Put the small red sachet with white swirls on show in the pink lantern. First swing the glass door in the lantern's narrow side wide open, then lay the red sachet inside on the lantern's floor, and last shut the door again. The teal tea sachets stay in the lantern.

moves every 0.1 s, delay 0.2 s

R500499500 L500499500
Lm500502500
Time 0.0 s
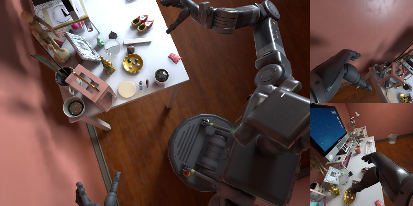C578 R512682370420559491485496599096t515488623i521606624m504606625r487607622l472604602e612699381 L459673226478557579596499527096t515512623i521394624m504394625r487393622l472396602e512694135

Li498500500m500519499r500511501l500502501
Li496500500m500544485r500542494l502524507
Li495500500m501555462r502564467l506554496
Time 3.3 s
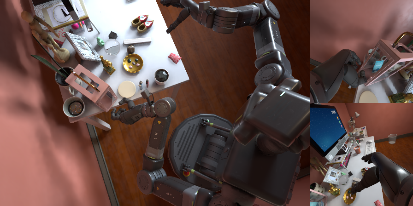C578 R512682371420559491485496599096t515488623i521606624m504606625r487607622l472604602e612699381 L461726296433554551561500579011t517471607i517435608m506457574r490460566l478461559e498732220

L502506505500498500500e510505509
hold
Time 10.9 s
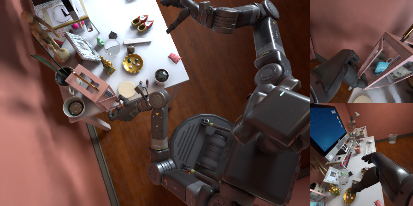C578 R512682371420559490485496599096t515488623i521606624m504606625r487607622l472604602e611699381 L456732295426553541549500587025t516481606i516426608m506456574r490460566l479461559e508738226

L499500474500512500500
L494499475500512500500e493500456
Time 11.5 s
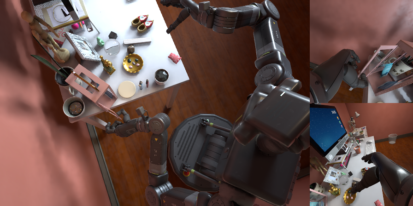C578 R512682371420559490485496599096t515488623i521606624m504606625r487607622l472604602e611699381 L455733282438553557568500574025t516481606i516426608m506456574r490460566l479461559e506741202

L491498490501505501500
L496499495
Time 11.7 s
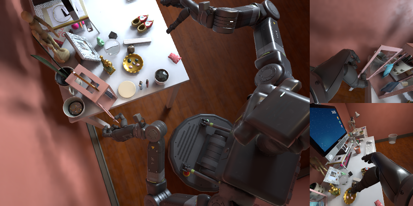C578 R512682371420559490485496599096t515488623i521606624m504606625r487607622l472604602e612699381 L453733279442553562573500569025t516481606i516426608m506456574r490460566l479461559e505740195

L499499498500501500500
L500499499
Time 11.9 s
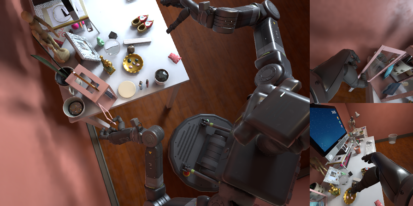C578 R512682371420559490485496599096t515488623i521606624m504606625r487607622l472604602e612699381 L451732277444553564575500566025t516481606i516426608m506456574r490460566l479461559e504739191

hold
hold
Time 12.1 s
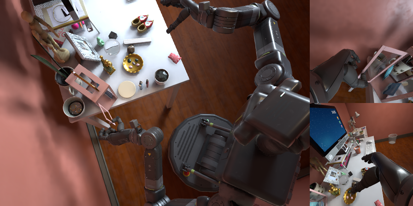C578 R512682371420559490485496599096t515488623i521606624m504606625r487607622l472604602e612699381 L450732276445553565576500565025t516481606i516426608m506456574r490460566l479461559e504739190

Rm500499500
Ri498500500m500485500r500492501l500499501
Ri496500500m500453485r500462496l502480507
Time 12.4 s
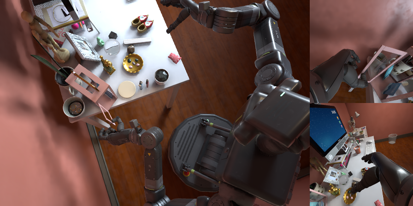C578 R512682371420559490485496599096t515488623i521606624m504606625r487607622l472604602e612699381 L450732276445553564576500565025t516481606i516426608m506456574r490460566l479461559e504738190

Ri495500500m501445465r502437471l505448498
Rm502458453r502446450l507437471
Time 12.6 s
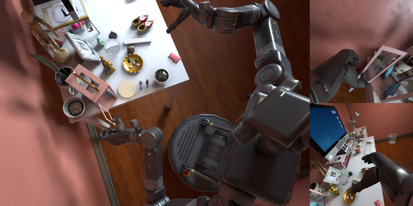C578 R512682371420559490485496599096t515488623i520606624m504597625r487601622l472603603e612699381 L450732276445553564576500565025t516481606i516426608m506456574r490460566l479461559e504738190

Ri498500500m502482464r502473451l505458452
Rr501495473l502486462
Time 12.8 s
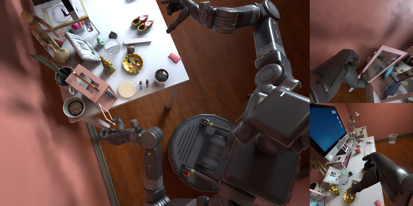C578 R512682371420559490485496599076t515488623i517605624m505553601r488553606l475566607e612699381 L450732276445553564576500565025t516481606i516426608m506456574r490460566l479461559e504738190

Rl500500485
Rr500501497l501500497
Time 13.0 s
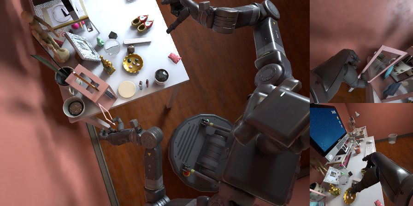C578 R512682371420559490485496599071t515488623i516604624m506544577r489540571l479537570e612699381 L450732276445553564576500565025t516481606i516426608m506456574r490460566l479461559e504738190

R500500498498501501500t500505501i500495501l501501497 L504498495
R499502497493502503500t500511501i500489501 L511497488
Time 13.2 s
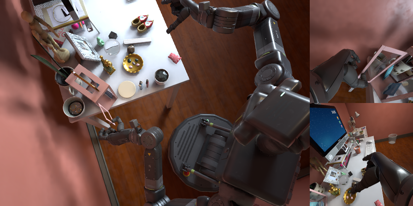C578 R512682371420559490485496599072t515488623i516605624m506543575r490540568l478538563e612699381 L450732276445553564576500565025t516481606i516426608m506456574r490460566l479461559e504738190

R498504496488503505500t500512501i500489501l500501498 L517495479t499505503i499494502e505499480
R497506496484505507500t500511500i499488496 L522494470500501500500t499510510i499489510e506497471
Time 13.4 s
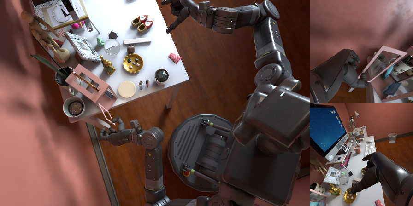C578 R512682371419558490486498599067t515491624i516602625m506543575r490540566l479539561e612699381 L451732276445553565576500565025t516481606i516426608m506456574r490460566l479461559e504739190

R497508496481507508500t500510494i500487487 L516491463500503499500t499513515i499487517e505491460
R497511496477508508500t500512487i501486483 L504489458499505499500t501512514i500488513e504483450
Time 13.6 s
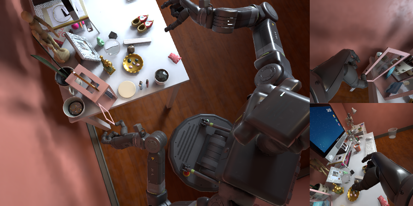C578 R511683370417554486488507599054t515499624i516594625m506543575r490541566l479539560e611701381 L455731271445553565576500565029t516484608i516423610m506456574r490460566l479461559e506739187

R497511496473510509500t500511483i500494490 L493487457499507499500t501507508e502472444
R496514497470512510500t500504491i500497494 L489487458498508499500t501504503e502465443
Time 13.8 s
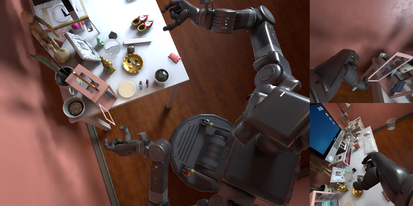C578 R510685369413547484492520598042t515506622i515583617m506543575r490541566l479539560e610705380 L458730263447553566578500563043t516493619i515412622m506456574r490460566l479461559e507737179

R497516497467514510500t500501497i500501500 L489488465499507499500e503465450
R498518498466515510500t500504500i501496499m500500498r500500499l500500499 L491490474499505499500e504470463
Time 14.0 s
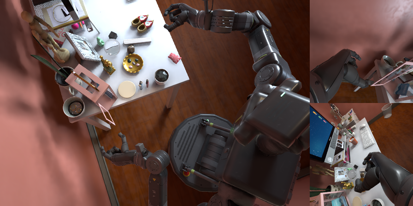C578 R510687369409537482497539592032t516514610i516579610m506543575r490541566l479539560e608710378 L456727255450554568581500559050t517497624i515408625m506456574r490460566l479461559e507732168

R500519499465516509500t500502498i500500499m500500499r501500500 L495494484t499501500e503480478
R501520500465517508500t500504500i500496499r500500499 L498497493500501500500
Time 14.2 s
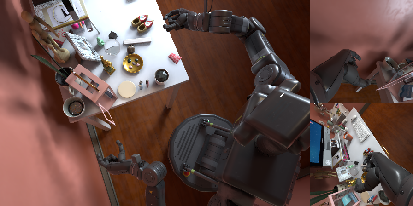C578 R509690368405527483503559581032t516514610i516579609m506543575r490541566l479539560e606716374 L454725248454555570583500555051t517498624i515408625m506456574r490460566l479461559e508725157

R502521500464518508500t500510498i501491496m500500497r500500497l501500498 Lt499500500
R503522499465519507500t500500498i500501499m500500501r500500501l501500500e495522480 Lt499500500
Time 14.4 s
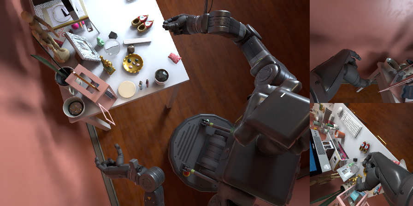C578 R509694368402517489506577563029t516516609i516577608m506543574r490541566l478539559e604723370 L453724246455556570584499554051t516499624i515408625m506456574r490460566l479461559e508720152

R504522499465519505500r500500501e498519482
R505523499465520504500t500494499e501516484
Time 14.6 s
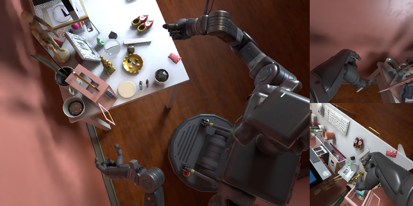C578 R509698369401510498508591541021t516521608i517571606m506543572r490540564l479539558e602729365 L453724246455555570584499554051t516499624i515408625m506456574r490460566l479461559e509720151

R506524499464521504500l500500501e503515484
R507524498465521503500i500501501e502516482
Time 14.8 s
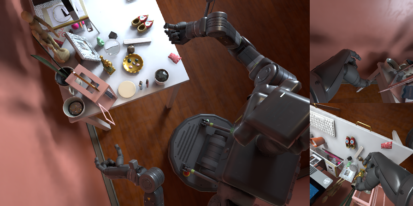C578 R510703369401508510509598516027t516518607i516577607m506543574r490540566l479539559e601733361 L453724246455555570584500554051t515499624i515408625m506456574r490460566l479461559e509720151

R509525497465522502500e505513484
R509526496464523501500e503514481
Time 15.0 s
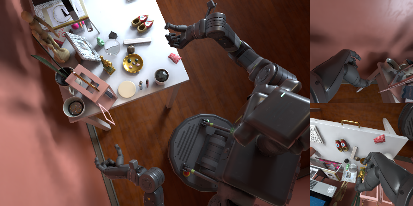C578 R511708369403509522507599490029t516516607i516578607m506543574r490540566l479539559e602736358 L453724246455555570584500554051t515499624i515408625m506456574r490460566l479461559e509720151

R510525495465523500500e506512484
R511525494464523500500e505512483
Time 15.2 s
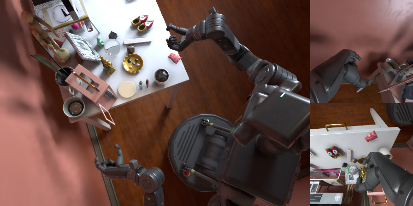C578 R513713369407515534503594466030t516516607i516578608m506543574r490541566l479539560e602739354 L453724246455555570584500554051t515499624i515408625m506456574r490460566l479461559e509720151

R512525493465524499500e505512482
R512525491465524498500e507510484
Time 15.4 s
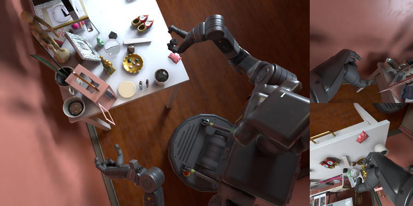C578 R515719368413525543495582444030t516516607i516578608m506543574r490541566l479539560e603742351 L453724246455555570584500554051t515499624i515408625m506456574r490460566l479461559e509720151

R513523490466524497500e504510482
R513522490467524496500e506508484
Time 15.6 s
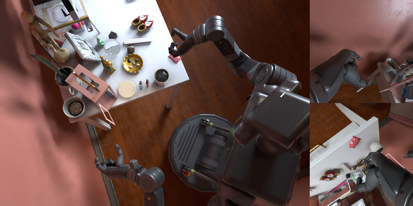C578 R518725367422537550485566427030t516516607i516578608m506543574r490541566l479539560e604744347 L453724246455555570584500554051t515499624i515408625m506456574r490460566l479461559e509720152

R512520490469522496500e507507486
R511517490472520496500e505506485
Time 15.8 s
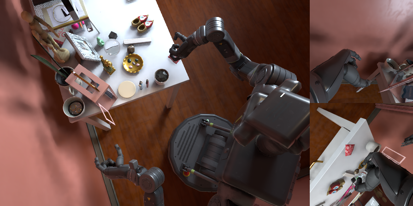C578 R521730365431551552473548417030t516516607i516578608m506543574r490541566l479539560e606746344 L453724246455555570584500554051t515499624i515408625m506456574r490460566l479461559e509720152

R510514491476518496500e505506487
R508511492479516496500e509502493
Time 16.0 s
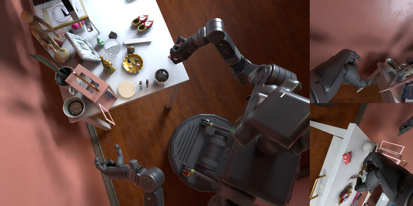C578 R523735363440563549461531413030t516516607i516578608m506543574r490541566l479539560e607747341 L453724246455555570584500554051t515499624i515408625m506456574r490460566l479461559e509720152

R507510493481514497500e508502494
R507507494484512497500 L501499500
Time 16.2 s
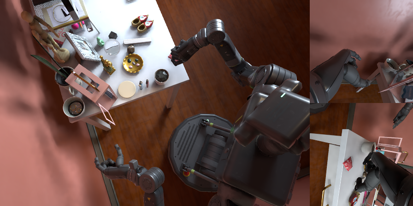C578 R526738361448573545451518415030t516516607i516578608m506543574r490541566l479539560e608749338 L453724246455555570584500554051t515499624i515408625m506456574r490460566l479461559e509720152

R506506494488510498500
R504504496491507498500
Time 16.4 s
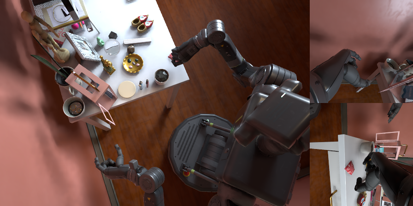C578 R527740360454579540443508418030t516516607i516578608m506543574r490541566l479539560e610749337 L453724246455555570584500554051t515499624i515408625m506456574r490460566l479461559e509720152

R502502497494504499500
R501501499497502499500
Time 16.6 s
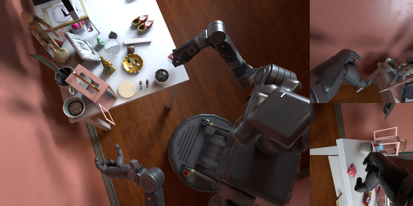C578 R528741358457583536438503421030t516516607i516578608m506543574r490541566l479539560e610750335 L453724246455555570584500554051t515499624i515408625m506456574r490460566l479461559e509720151

hold
hold
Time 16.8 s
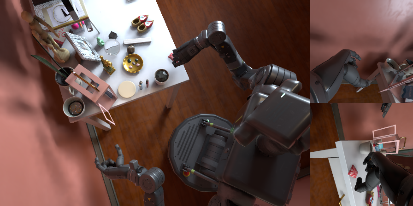C578 R529742358459585534436500423030t516516607i516578608m506543574r490541566l479539560e609750334 L453724246455555570584500554051t515499624i515408625m506456574r490460566l479461559e509720151

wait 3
L500500500
R500498500 L500500501
hold
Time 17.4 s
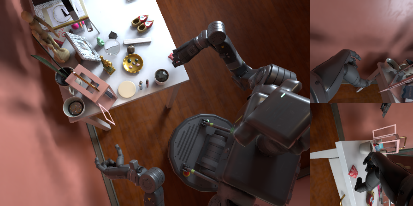C578 R529742358459585534436500423030t516516607i516578608m506543574r490541566l479539560e609750333 L453724246455555570584500554051t515499624i515408625m506456574r490460566l479461559e509720151

hold
hold
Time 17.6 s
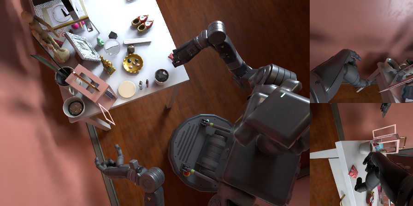C578 R529742358459585534436500423030t516516607i516578608m506543574r490541566l479539560e609750334 L453724246455555570584500554051t515499624i515408625m506456574r490460566l479461559e509720152

R501509500
R501518500
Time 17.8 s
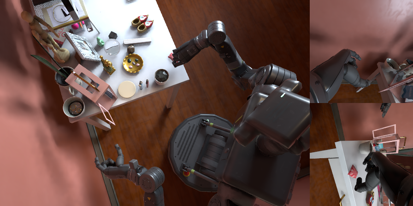C578 R529742358459585534436500423030t516516607i516578608m506543574r490541566l479539560e609750334 L453724246455555570584500554051t515499624i515408625m506456574r490460566l479461559e509720152

R501521500
R501517500500500501500
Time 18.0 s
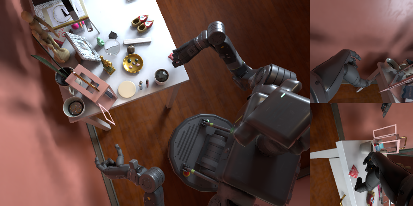C578 R529744358459585534436500423030t516516607i516578608m506543574r490541566l479539560e610751333 L453724246455555570584500554051t515499624i515408625m506456574r490460566l479461559e509720152

R501513500
R500510500
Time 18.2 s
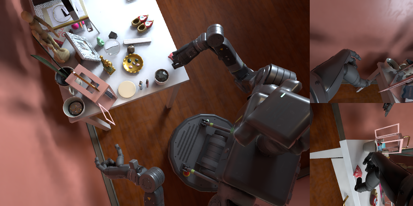C578 R529748358459585534436500423030t516516607i516578608m506543574r490541566l479539560e612751330 L453724246455555570584500554051t515499624i515408625m506456574r490460566l479461559e509720152

R500506500
hold
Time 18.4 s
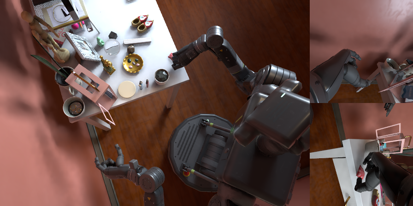C578 R529751358459585534436500423030t516516607i516578608m506543574r490541566l479539560e613752328 L453724246455555570584500554051t515499624i515408625m506456574r490460566l479461559e509720152

hold
hold
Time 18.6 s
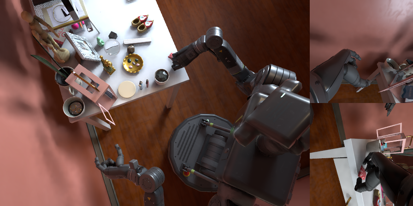C578 R529752358459585534436500423030t516516607i516578608m506543574r490541566l479539560e614752327 L453724246455555570584500554051t515499624i515408625m506456574r490460566l479461559e509720152

R500500500
hold
R500501500
hold
Rt501505500i500495500
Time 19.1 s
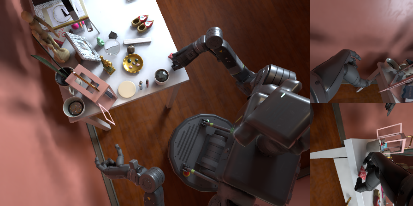C578 R529752358459585534436500423030t516516607i516578608m506543574r490541566l479539560e614752327 L453724246455555570584500554051t515499624i515408625m506456574r490460566l479461559e509720152

hold
Ri501495500
R501501501t501503500i501495500
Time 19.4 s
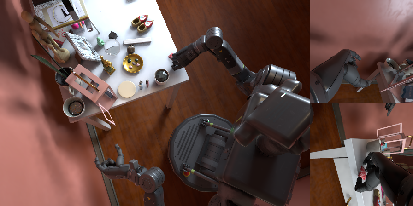C578 R529752358459585534436500423029t516517607i516577608m506543574r490541566l479539560e614752327 L453724246455555570584500554051t515499624i515408625m506456574r490460566l479461559e509720152

Ri500495500
Rt500501500i500498500
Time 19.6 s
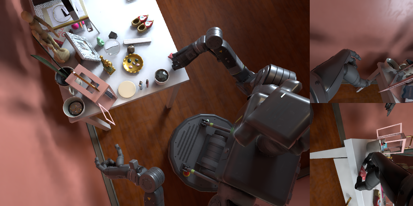C578 R529752357459585534436500423023t516520607i516574608m506543574r490541566l479539560e614752327 L453724246455555570584500554051t515499624i515408625m506456574r490460566l479461559e509720152

R500500501t499500499i500498499m500500499l500500499
Rt500502498i501496498m500500497r500500497l500500497
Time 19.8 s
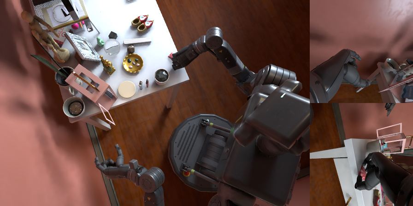C578 R529752358459584534436500423022t517521607i516573608m506543574r490541566l479539560e614752327 L453724246455555570584500554051t515499624i515408625m506456574r490460566l479461559e509720152

Rt500502499l501500497
R500500500t500503499m500500497r500500497
